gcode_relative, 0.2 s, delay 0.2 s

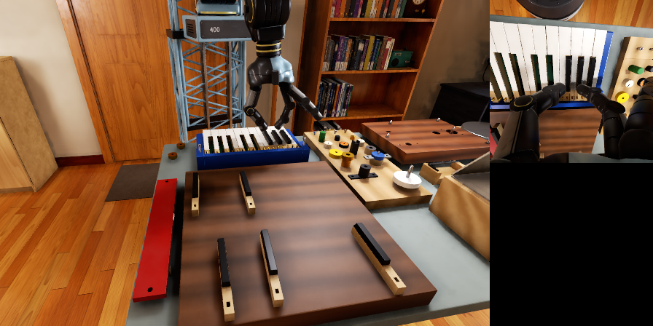R 554 -35 70, 2 10 -100, 26 96 10, 19, tips 0 -22 176, 30 125 157, 0 20 178, -30 124 157. Camera 1136 -387 337, -78 37 -51, 42 91 1

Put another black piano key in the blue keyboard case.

G91 G1 X48.4 Y-4.7 Z-0.2 A0.0 B0.0 C0.0 S18.0
